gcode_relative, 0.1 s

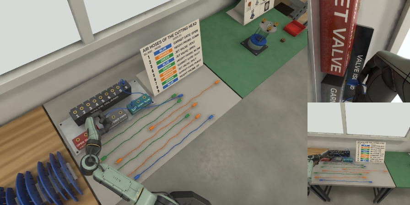R 787 138 82, 34 -86 -39, 94 29 18, 0, tips 20 45 128, 25 69 131, 8 52 90, -13 48 79. Base. Camera 384 187 948, 36 -30 -88, -52 -85 7

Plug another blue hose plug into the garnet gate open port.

G91 G1 X0.1 Y-0.6 Z-1.7
M100 (index) -0.3 -1.0 0.2
